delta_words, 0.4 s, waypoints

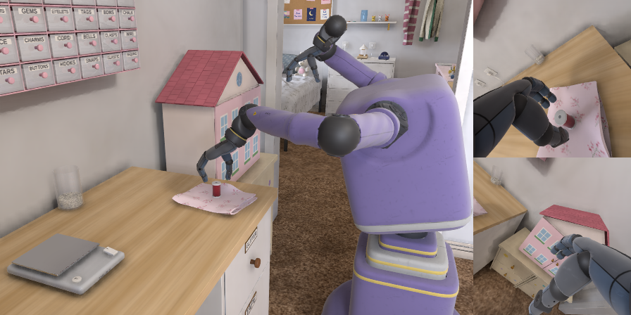R 235 204 1416, 0 100 0, -93 0 37, 83, tips 17 -11 104, 26 92 107, 7 92 107. L -61 431 1063, 0 100 -1, 99 0 12, 50, tips 17 -7 106, 26 -73 106, 7 -73 106. Camera 507, 0 33 94, 100 1 0

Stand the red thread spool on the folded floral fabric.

R right 0 tipaway 0 L left 1 up 78 open 1t500500500i500499500m500499500
